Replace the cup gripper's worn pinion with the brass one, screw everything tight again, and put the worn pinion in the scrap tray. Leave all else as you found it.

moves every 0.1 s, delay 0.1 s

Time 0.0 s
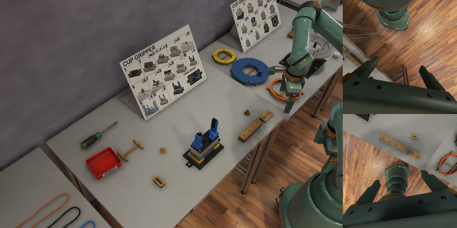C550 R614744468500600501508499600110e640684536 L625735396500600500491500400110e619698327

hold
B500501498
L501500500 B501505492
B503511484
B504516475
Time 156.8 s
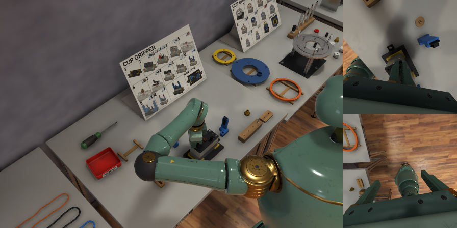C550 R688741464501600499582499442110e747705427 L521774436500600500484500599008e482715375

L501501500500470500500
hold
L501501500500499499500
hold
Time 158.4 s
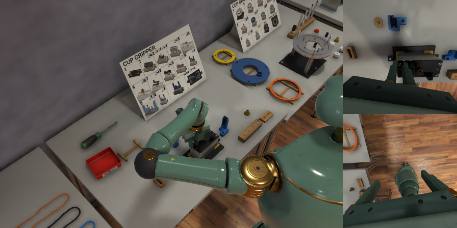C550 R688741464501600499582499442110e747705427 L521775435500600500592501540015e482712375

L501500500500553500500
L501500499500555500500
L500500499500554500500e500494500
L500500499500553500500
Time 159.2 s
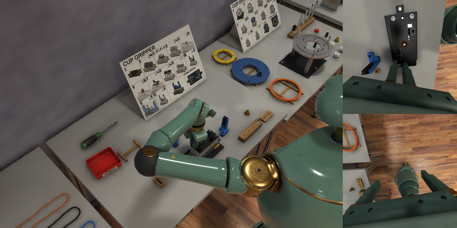C550 R688741464501600499582499442110e747705427 L521775435499600500532501405014e482709376

L500499500500553500500e500495500
L499499500500554500500
L499500500500550500500
L500500499500531500500
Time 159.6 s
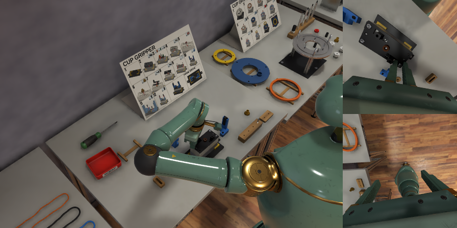C550 R688741464501600499582499442110e747705427 L521775435500600501452501412015e482708376

L500500499500507500486
L500500500500478500500
L500499500500456500500
L500499500500447500500e500499501
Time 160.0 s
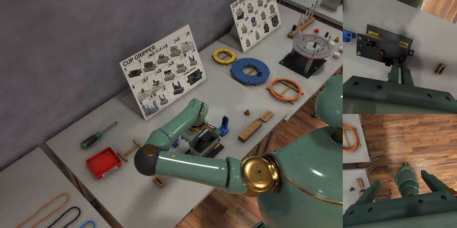C550 R688741464501600499582499442110e747705427 L520775435500600501441501419008e482708375

L500499500500446500500
L500500499500447500500
L500500499500447500500
L500500499500446500500
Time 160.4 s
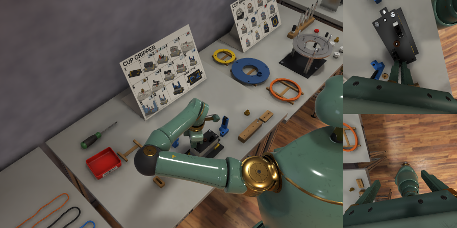C550 R688741464501600499582499442110e747705427 L521775435500600500519500402008e482709376

L501500499500446500500
L501500499500446500500
L500500499500447499500
L500500499500446499500e500501498
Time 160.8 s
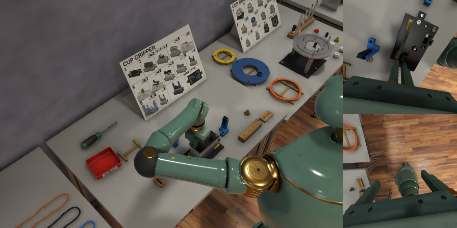C550 R688741464501600499582499442110e747705427 L521775435499600500585501448008e482711376

L501500499500446500500
L501500499500446500500
L501500499500446500500
L500500499499446500500
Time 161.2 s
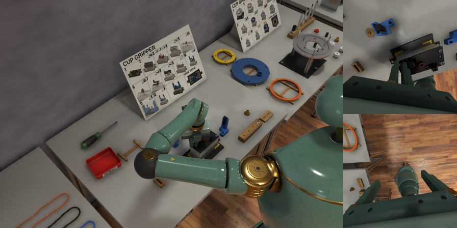C550 R688741464501600499582499442110e747705427 L521775435500600500596500527008e482712375

L500500500499446500500
L501500500500446500500
L501500500500446500500e500501501
L501500500500447500500
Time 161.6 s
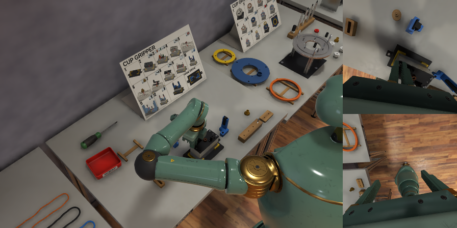C550 R688741464501600499582499442110e747705427 L521775435500600500544500590008e482714375

L501500500500447500500
L501500500500446499500
L501500500501451499500
L501500500501469500500
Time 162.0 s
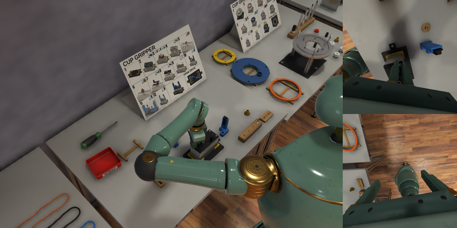C550 R688741464501600499582499442110e747705427 L521775436500600500463500593008e482715375

L500500500500490500500
hold
hold
L501500500500523500515
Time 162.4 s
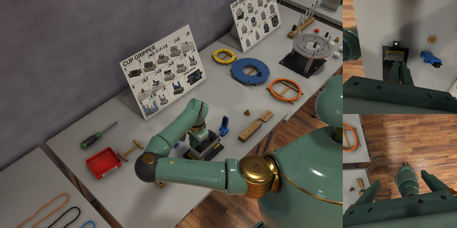C550 R688741464501600499582499442110e747705427 L521775436500600500440500580008e482716375

L501500500500546500506e500495501
L500500500500554500500
L499499500500554500500
L500499500500554500500
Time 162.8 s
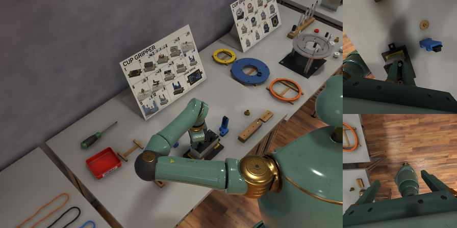C550 R688741464501600499582499442110e747705427 L522775436500600500491500600014e482714375

L500499500500554500500
L500500500500554500500
L500500500501554500500e500493500
L500500500501554500500
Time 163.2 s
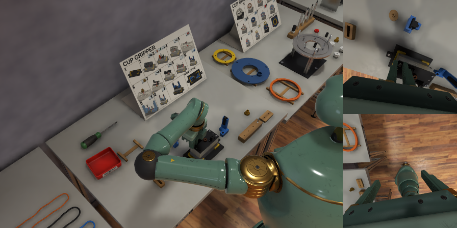C550 R688741464501600499582499442110e747705427 L521775435500600499567501574014e482713375

L500500499500553500500
L500500499500554500500
L500500500500554500500
L500500500500554500500
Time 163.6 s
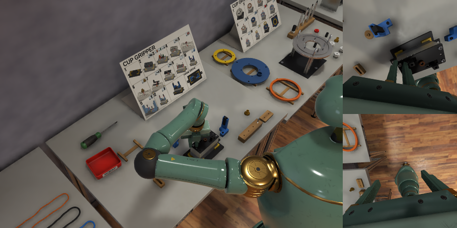C550 R688741464501600499582499442110e747705427 L521775435500600500600500500014e482711375

L500499500500554500500
L500500499500554500500
L501500499500553500500e500495500
L500499500500554500500
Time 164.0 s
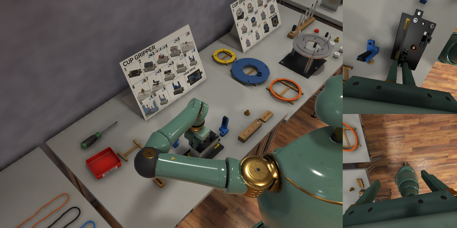C550 R688741464501600499582499442110e747705427 L521775435500600500567500426014e482711375

L500500500500554500500
L500500500500553500500
L500500500500554500500e500493501
L500500499500553500500
